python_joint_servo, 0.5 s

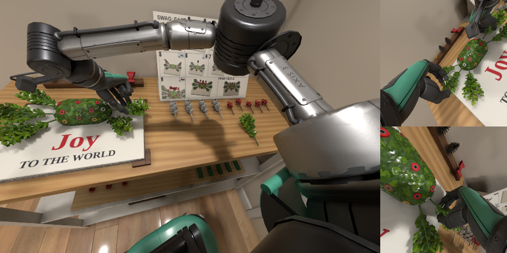R joints 121 13 -106 87 76 -98 80, 557 -48 846, -26 -34 -90, 94 -30 -16, 17, tips 16 32 124, 23 64 125, 6 64 125, -10 43 56, -22 42 51. L joints 113 68 -87 101 100 -57 -8, 594 234 921, 7 -5 -100, -76 65 -9, 22, tips 15 -28 124, 24 -65 126, 6 -65 125, -10 -40 66, -22 -39 60. Torso joints 132. Base. Head -30 36. Camera 195 -44 1160, 51 -40 -76, -48 -87 14
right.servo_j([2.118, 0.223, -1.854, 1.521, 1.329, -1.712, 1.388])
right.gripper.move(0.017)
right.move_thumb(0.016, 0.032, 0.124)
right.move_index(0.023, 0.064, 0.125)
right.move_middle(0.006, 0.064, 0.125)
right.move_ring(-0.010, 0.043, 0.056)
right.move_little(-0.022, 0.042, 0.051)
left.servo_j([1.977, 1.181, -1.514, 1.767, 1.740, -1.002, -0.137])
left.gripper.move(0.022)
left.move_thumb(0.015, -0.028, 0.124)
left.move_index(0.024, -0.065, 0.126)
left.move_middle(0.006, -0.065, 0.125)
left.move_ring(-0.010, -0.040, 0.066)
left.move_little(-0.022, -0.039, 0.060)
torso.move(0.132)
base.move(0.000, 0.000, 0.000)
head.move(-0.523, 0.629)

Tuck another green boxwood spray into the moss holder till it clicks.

right.servo_j([2.108, 0.189, -1.850, 1.478, 1.328, -1.712, 1.380])
right.gripper.move(0.002)
right.move_thumb(0.017, 0.041, 0.121)
right.move_index(0.023, 0.057, 0.123)
right.move_middle(0.006, 0.061, 0.124)
right.move_ring(-0.011, 0.042, 0.057)
right.move_little(-0.021, 0.042, 0.051)
left.servo_j([1.977, 1.181, -1.514, 1.767, 1.739, -1.003, -0.136])
left.move_index(0.024, -0.066, 0.125)
left.move_little(-0.021, -0.039, 0.060)
head.move(-0.521, 0.629)
